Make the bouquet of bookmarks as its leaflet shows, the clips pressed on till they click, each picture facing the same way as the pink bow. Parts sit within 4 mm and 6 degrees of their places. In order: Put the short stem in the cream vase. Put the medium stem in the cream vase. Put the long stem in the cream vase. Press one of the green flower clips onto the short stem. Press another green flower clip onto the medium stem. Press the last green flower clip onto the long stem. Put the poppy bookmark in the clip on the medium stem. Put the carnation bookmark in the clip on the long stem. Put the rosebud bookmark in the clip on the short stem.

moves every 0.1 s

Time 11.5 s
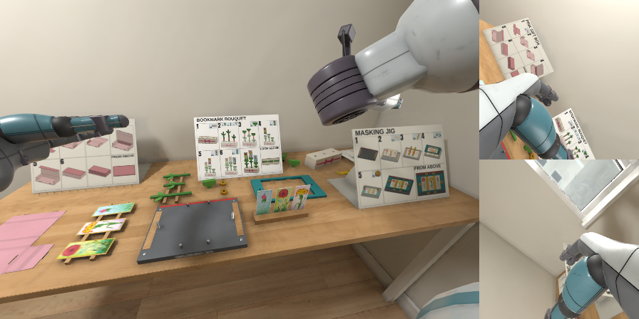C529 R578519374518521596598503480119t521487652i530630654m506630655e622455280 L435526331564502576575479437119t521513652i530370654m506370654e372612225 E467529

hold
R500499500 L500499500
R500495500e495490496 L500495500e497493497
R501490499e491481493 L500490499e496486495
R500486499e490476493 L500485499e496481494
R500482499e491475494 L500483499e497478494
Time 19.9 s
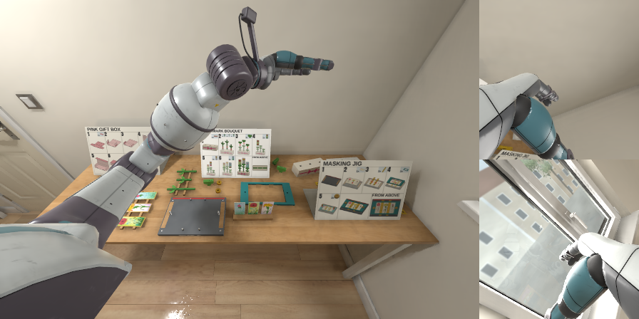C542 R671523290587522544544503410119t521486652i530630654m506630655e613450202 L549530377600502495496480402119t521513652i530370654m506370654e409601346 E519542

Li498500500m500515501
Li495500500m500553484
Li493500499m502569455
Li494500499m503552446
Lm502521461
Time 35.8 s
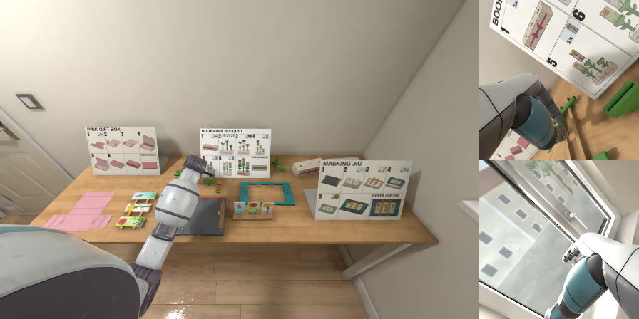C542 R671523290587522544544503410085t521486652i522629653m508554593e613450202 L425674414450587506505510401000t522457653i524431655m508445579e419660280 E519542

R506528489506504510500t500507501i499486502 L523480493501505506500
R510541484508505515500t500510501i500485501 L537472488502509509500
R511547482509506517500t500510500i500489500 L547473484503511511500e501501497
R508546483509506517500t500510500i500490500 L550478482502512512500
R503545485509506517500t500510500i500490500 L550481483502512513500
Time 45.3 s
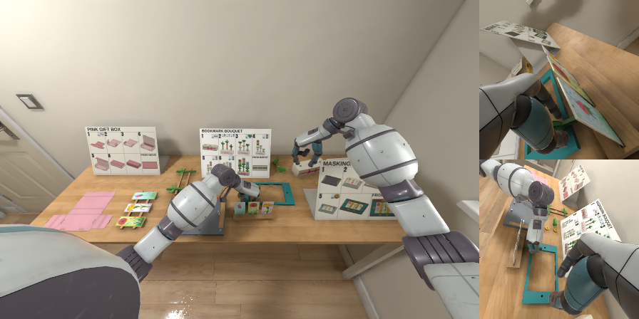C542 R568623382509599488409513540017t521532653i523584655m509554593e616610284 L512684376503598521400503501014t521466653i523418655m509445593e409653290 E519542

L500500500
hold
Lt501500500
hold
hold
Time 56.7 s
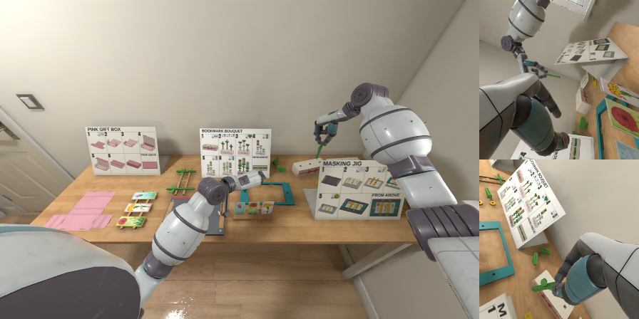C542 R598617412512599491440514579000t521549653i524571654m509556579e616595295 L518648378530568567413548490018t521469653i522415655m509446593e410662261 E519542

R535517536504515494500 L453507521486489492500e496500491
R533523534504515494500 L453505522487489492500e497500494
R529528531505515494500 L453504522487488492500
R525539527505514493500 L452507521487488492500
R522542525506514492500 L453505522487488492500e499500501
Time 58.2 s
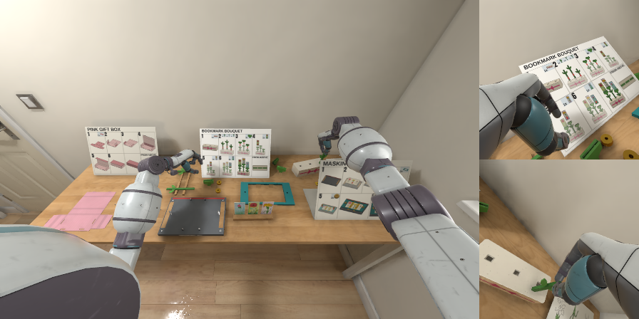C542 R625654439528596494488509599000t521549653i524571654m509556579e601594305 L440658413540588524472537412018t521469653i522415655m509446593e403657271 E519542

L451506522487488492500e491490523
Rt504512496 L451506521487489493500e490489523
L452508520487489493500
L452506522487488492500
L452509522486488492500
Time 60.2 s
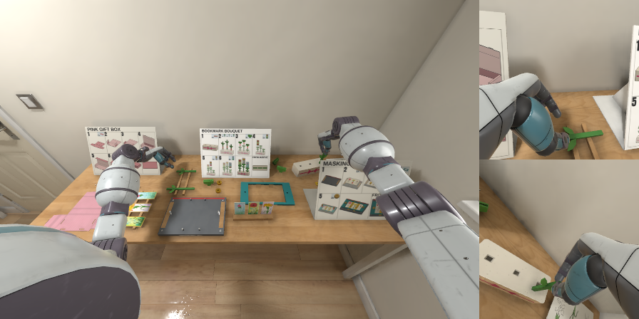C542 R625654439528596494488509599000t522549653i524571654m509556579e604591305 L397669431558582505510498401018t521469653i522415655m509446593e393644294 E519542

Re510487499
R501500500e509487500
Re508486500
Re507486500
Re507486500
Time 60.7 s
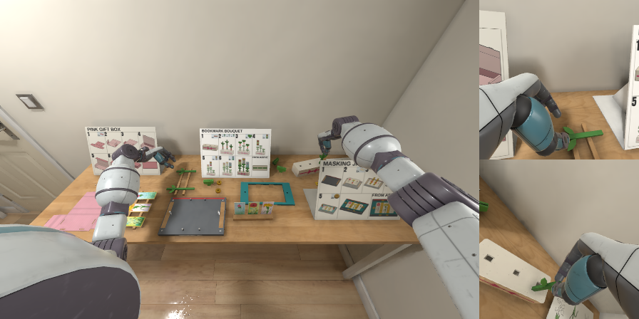C542 R625654439528596494488509599000t522548653i524571654m509556579e608584305 L397669431558582504510498401018t521469653i522415655m509446593e393644294 E519542

hold
hold
hold
hold
hold
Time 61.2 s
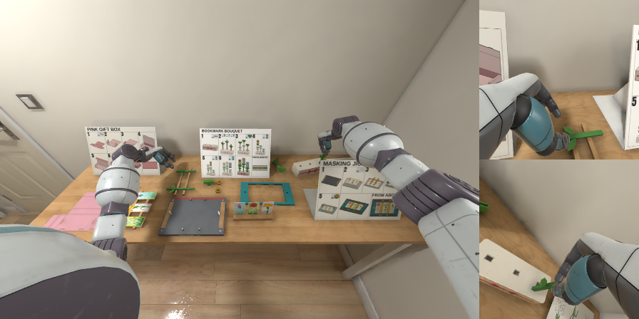C542 R625654439528596494488509599000t522548653i524571654m509556579e609582305 L397669431558582504510498401018t521469653i522415655m509446593e393644294 E519542

hold
R500500501505497497500
R500500502509494495500e520505483
R500500502509494495500
R500499504507496497500
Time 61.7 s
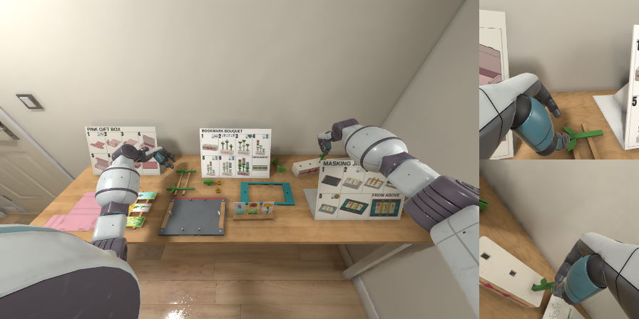C542 R625654441533594505483501598000t522548653i524571654m509556579e615584301 L397669431558581504510498401018t521469653i522415655m509446593e393644294 E519542

R499500503
R499501502501499500500
hold
hold
Rt502512496
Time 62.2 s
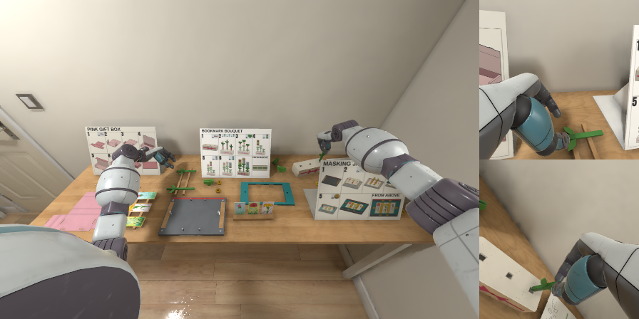C542 R625654442534594509481498598000t522548653i524571654m509556579e615584300 L397669431558582504510498401018t521469653i522415655m509446593e393644294 E519542

hold
R500501500500499500500
R500502500499498500500
R500503500499498500500
R500503500499497500500
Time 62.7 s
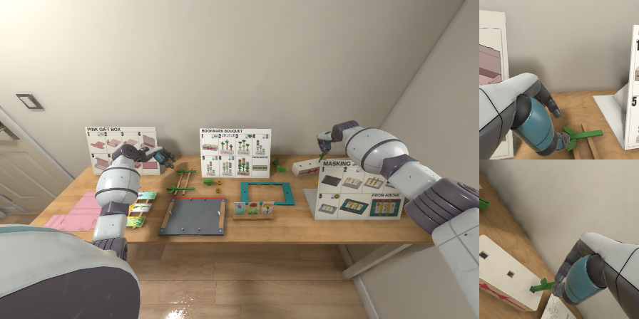C542 R625654442533594509479499598000t522549653i524571654m509556579e615584300 L397669431558582504510498401018t521469653i522415655m509446593e393644294 E519542

R500504499
R500505499
R500506500
R500507500
R500507500
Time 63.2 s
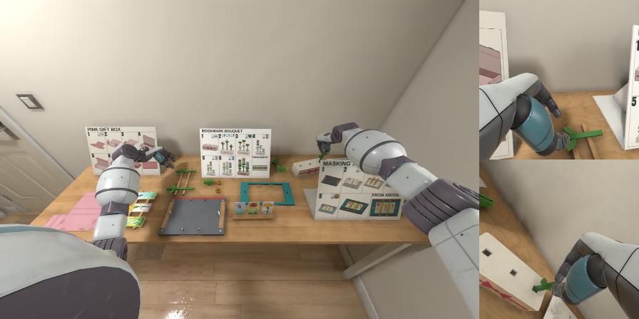C542 R625657442533594509477499597000t522549653i524571654m509556579e614586301 L397669431558582504510498401018t521469653i522415655m509446593e393644294 E519542

R500506500
R500506500
R500506500
R500506501
R500506501
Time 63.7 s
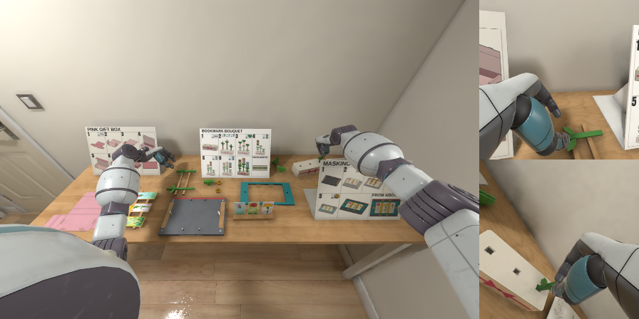C542 R625660442533594509477499597000t522549653i524571654m509556579e612587301 L397669431558582504510498401018t521469653i522415655m509446593e393644294 E519542

R500506500
R500506500
R500506501
R500506501
R500505501
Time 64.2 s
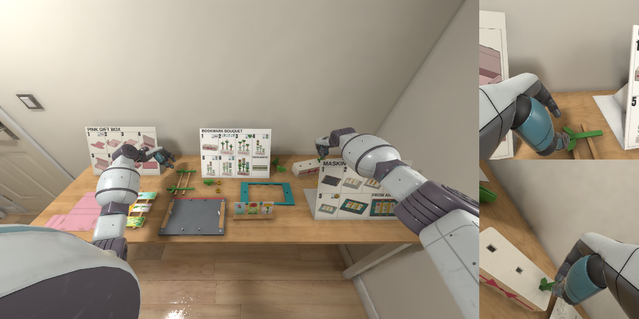C542 R625663442533594509477499597000t522548653i524571654m509556579e611588302 L397669431558582504510498401018t521469653i522415655m509446593e393644294 E519542

R500504500
R500504500
R500505501
R500501501
hold
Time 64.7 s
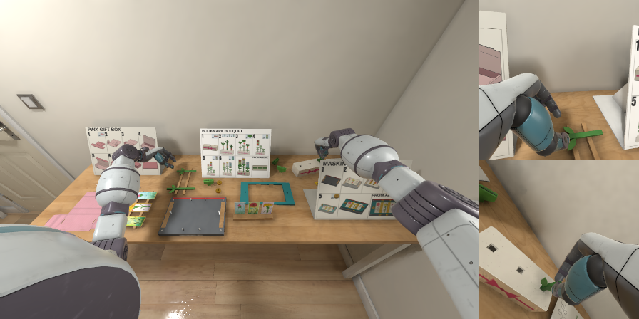C542 R625664442533594509477499597000t522548653i524571654m509556579e610589302 L397669431558582504510498401018t521469653i522415655m509446593e393644295 E519542

hold
hold
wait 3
R500502500
R500504500
R501506500
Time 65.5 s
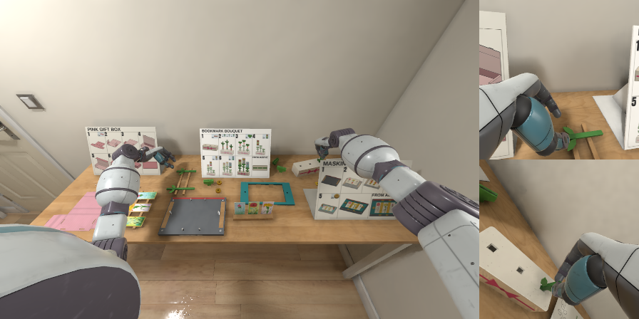C542 R625664442533594509477499597000t522548653i524571654m509556579e611589302 L397669431558582505510498401018t521469653i522415655m509446593e393644295 E519542

R501507500
R500501501
hold
R501501501
hold
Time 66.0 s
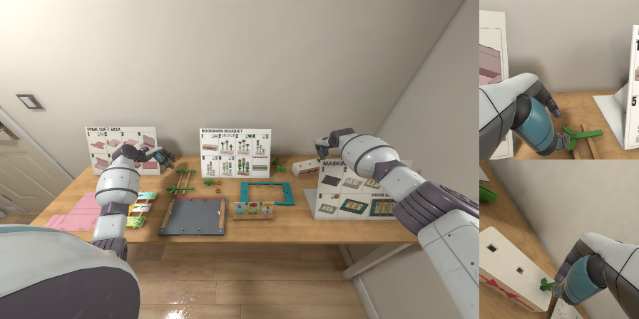C542 R625664442533594509477499597000t522548653i524571654m509556579e610589302 L397669431558582504510498401018t521469653i522415655m509446593e393644294 E519542

hold
R500501500
Rt501508498i501492498
Rt500502500i500498500
Rt500499500i500501500
hold
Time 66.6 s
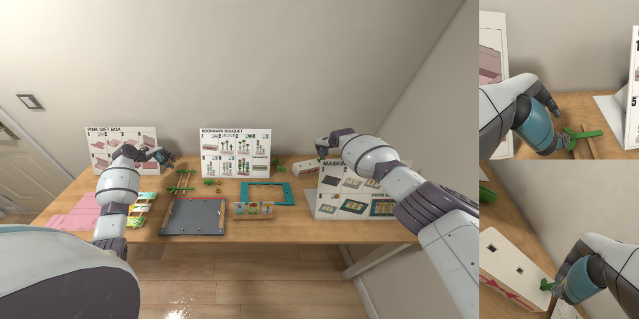C542 R625664442533594509477499597000t522546653i524572654m509556579e611589302 L397669431558582505510498401018t521469653i522415655m509446593e393644294 E519542

Rt500500499i500501499
Rt500499500
Rt500496500i499504500
Rt500489500i499509501m500499505
Rt500487500i498512501
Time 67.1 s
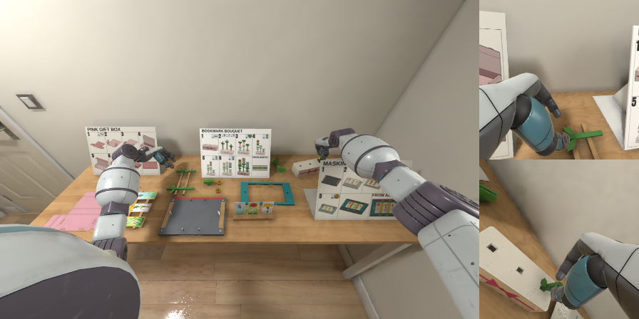C542 R625664442533594509477499597008t522539653i523579654m509555582e611589302 L397669431558582505510498401018t521469653i522415655m509446593e393644294 E519542

Rm500497506
Ri499504500m500500507
Ri500501500
R500499500i500499500m500501505 L498502498500500498500t500498500i500502500
R500494499 L494509494500500493500
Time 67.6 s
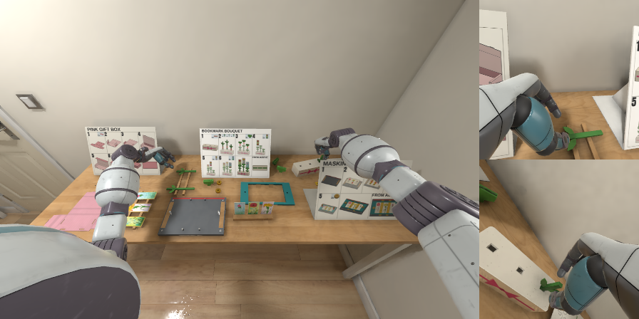C542 R625664442533594509477499597017t521532653i523585655m509554590e610589302 L396669431559580505510498401017t521468653i523416655m509446593e393644294 E519542

R500486498501502500500m500500503 L490517490500500489500t501500500i500500501
R500477497502503501500 L490524490500500488500t500499500i500501500
R500472497504506503500 L493524493500500491500t501494499i501507499m500500498
R507472496507510504500 L497515497500500495500t500499500i500502499m500499500
R512476494509514505500
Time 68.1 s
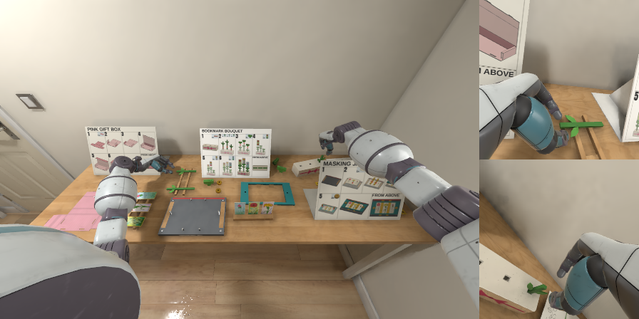C542 R627651440531594513488491599017t521532653i523584655m509554593e619586296 L394678427571570504509497400012t522465653i523419654m509446592e395646293 E519542

R515478493510516506500 Lm500500501
R516478494510516507500
R516479494510516507500
R516480494510516506500e513503485
R517479494510516506500e511503486
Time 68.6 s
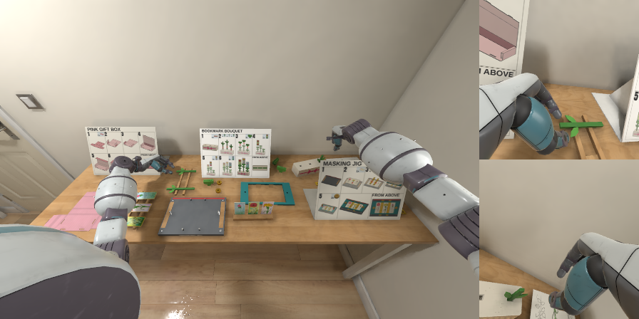C542 R634639437524595522520473594017t521532653i523584655m509554593e628588287 L393678427571570504509497401015t522467653i523418654m509446593e395646293 E519542

R517479494510516506500e509504488
R517481493510517506500
R517482493510517505500
R518480494510516505500
R518480494510516506500
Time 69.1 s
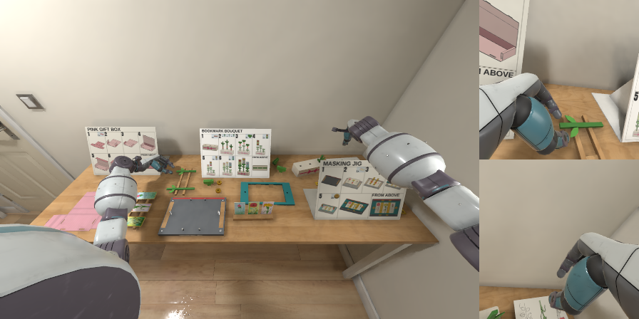C542 R644628434521592532550461578017t521532653i523584655m509554593e631591282 L393678427571570504509497401015t522467653i523418654m509446593e395646293 E519542

R517482494510516506500
R518481494510516505500
R518481494510516505500
R518481494510517506500e499502500
R517481494510517506500e499500502
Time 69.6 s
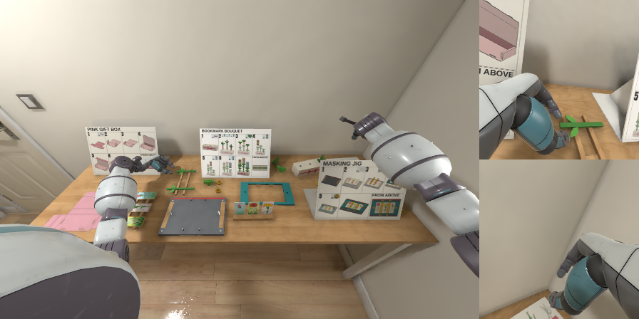C542 R653617431522588543574457551017t521532653i523584655m509554593e632594279 L393678427571570504509497401015t522467653i523418654m509446593e395646293 E519542

R517480494510517505500
R517481494509516505500
R515483495508514505500
R508490497505509503500
hold
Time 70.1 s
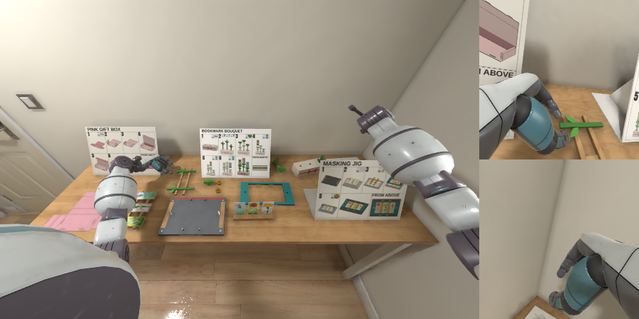C542 R660609429525583549587458527017t521532653i523584655m509554593e630594281 L393678427571570504509497401015t522467653i523418654m509446593e395646293 E519542

hold
hold
L506505507500499500500
L512510514
R501501501 L513514513500499501500
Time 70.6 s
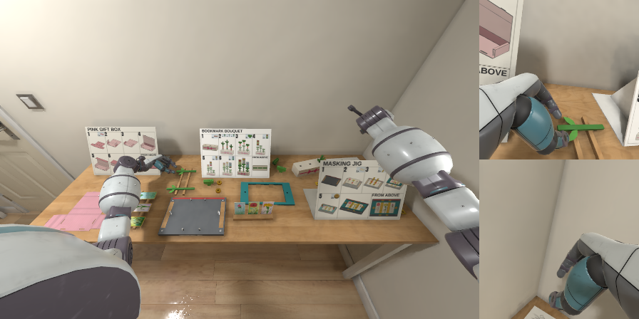C542 R660609429526583549586458527017t521532653i523584655m509554593e630594281 L396680430571570505510497401015t522467653i523418654m509446593e396645295 E519542

L508514508500499501500
L504513503
R499499499 L502510501
L501510500
L501508500
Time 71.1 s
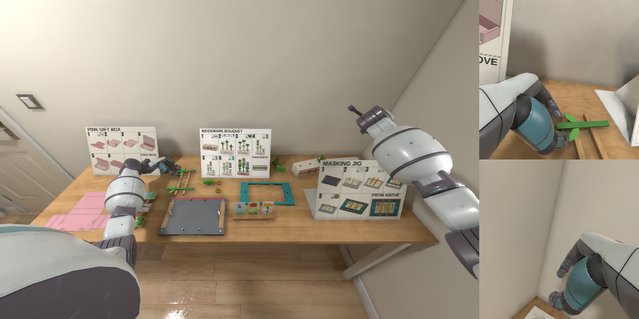C542 R660609429526583549586458527017t521532653i523584655m509554593e630594281 L398687432570571506511497401015t522467653i523418654m509446593e399646297 E519542

L501504500
hold
Lt500498500
Lt500495500i500503500
hold
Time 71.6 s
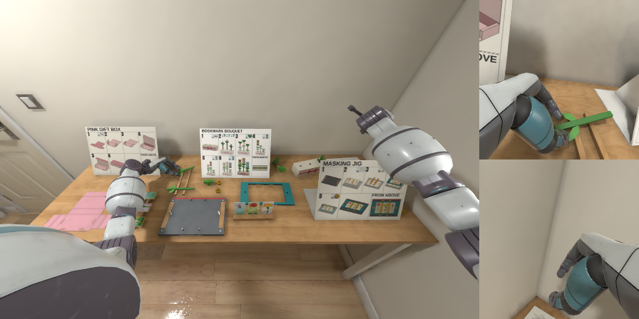C542 R660609429526583549586458527017t521532653i523584655m509554593e630594281 L399687432570571505511497401011t522464653i523419654m509446593e399646297 E519542

Lt499496500
Lt499496500i500503500
Lt500496500i500503500
Lt500496500i500503500
Lt500496500i500503500
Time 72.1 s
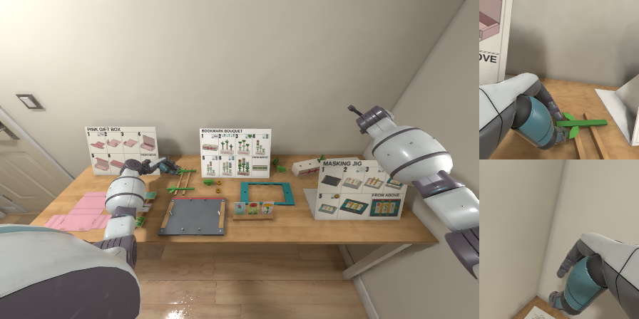C542 R660609429526583549586458527017t521532653i523584655m509554593e630594281 L399687432570571505511497401004t521458653i524423654m509446593e399646297 E519542

Lt500496500i500503500
Lt500496500i500503500
Lt500496500i500504500
Lt500498499i500502499
Lt501493497i501507497m500500497
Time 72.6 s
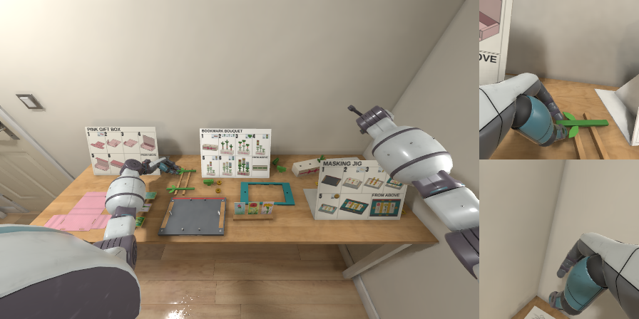C542 R660609429526583549586458527017t521532653i523584655m509554593e630594281 L399687432570571505511497401000t521455653i524426655m509446593e399646297 E519542

Lt501488496i502512496m500501496
Lt501487496m500501496
L500497500m500500496
L500492500t502488496i502512496m500500496
L499486500m500500496
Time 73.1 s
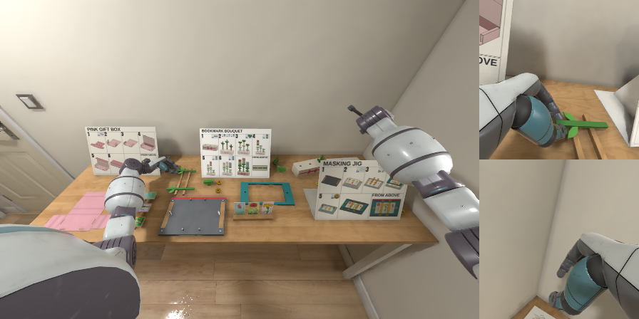C542 R660609429526583549586458527017t521532653i523584655m509554593e630594281 L399686432570571505511497401000t521453653i524426654m509446587e399646296 E519542

L500481500m500500496
L500479500
L500479500m500500496
L500486500
hold
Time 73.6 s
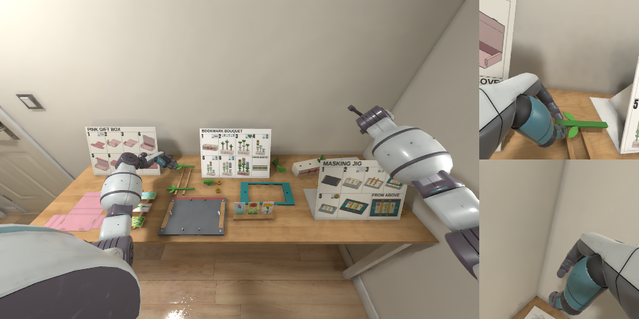C542 R660609429526583549586458527017t521532653i523584655m509554593e630594281 L398676432570571506511497401000t521453653i524427654m509446581e397645296 E519542

Lm500499498
hold
L500496500
L500477500
L500455500
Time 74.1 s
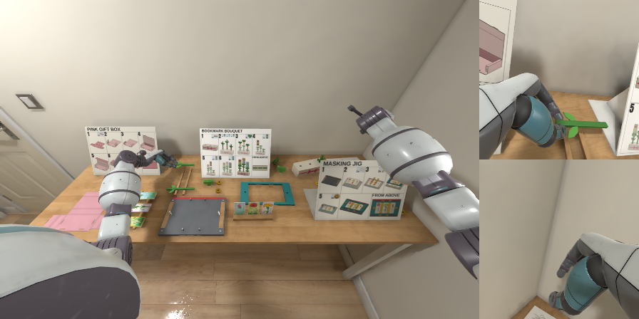C542 R660609429526583549586458527017t521532653i523584655m509554593e630594281 L399673432571571506511497401000t521453653i524427654m509445579e396645296 E519542

L499443500
L502444500e492491507
L511447500e497494508
L522451501
L536463500
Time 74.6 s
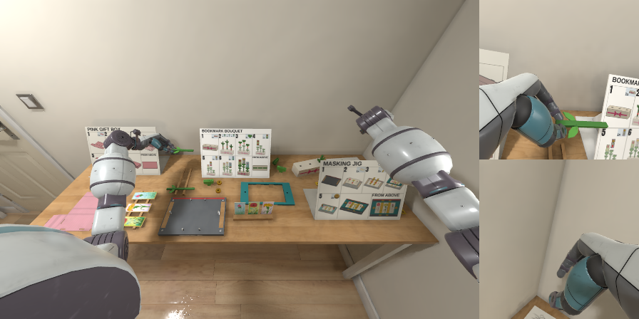C542 R660610429526583549586458527017t521532653i523584655m509554593e630594281 L405642432570571506512497401000t521453653i524427654m509445579e393642298 E519542

L547473500
L554483500500502501500
L556489501500503502500
L558493502501507507500
L558496502502511511500e513497515
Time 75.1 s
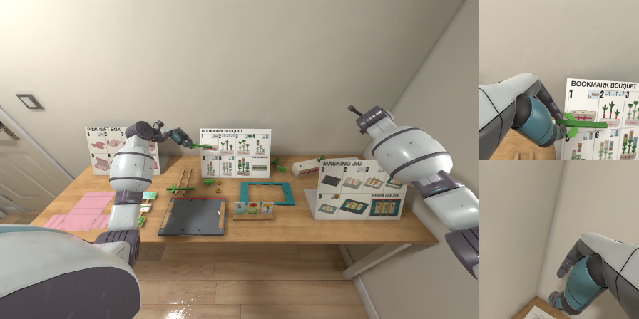C542 R660609429526583549586458527017t521532653i523584655m509554593e630594281 L433635432565576502505498400000t521453653i524427654m509445579e400644302 E519542

L558497502502513514500e513494519
L558498501502514514500
L558498501503513514500
L558499501504513513500
L559499501505513513500
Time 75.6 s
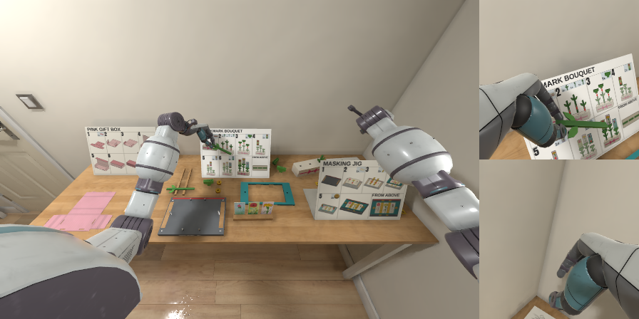C542 R660609429526583549586458527017t521532653i523584655m509554593e630594281 L463635432542590493480502402000t521453653i524427654m509445579e407640312 E519542

L559498500507513512500
L559498500508513512500
L558499500507513512500
L558499499507513512500
L559499499508513512500e529493516
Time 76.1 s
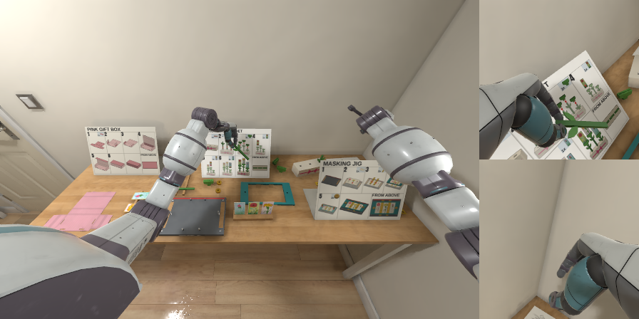C542 R660609429526583549586458527017t521532653i523584655m509554593e630594281 L493635432519598498457507410000t521453653i524427654m509445579e418636322 E519542

L559499499510513511500
L559499499511513510500
L557501498511512510500
L558500498511512510500
L558499498512512510500
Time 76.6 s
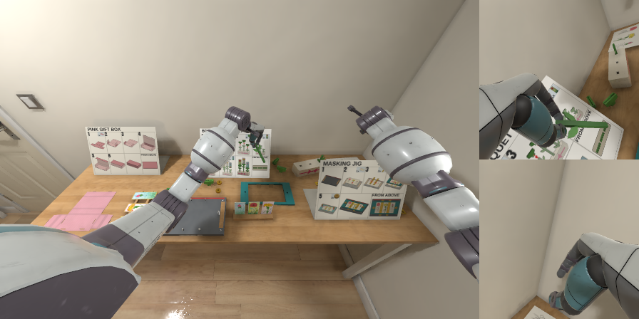C542 R660610429526583549586458527017t521532653i523584655m509554593e630594281 L521635432502599513437512423000t521453653i524427654m509445579e433632329 E519542

L558501498512512510500
L558501497512511509500
L557500498513511509500
L557501497514511508500
L557502498514511508500
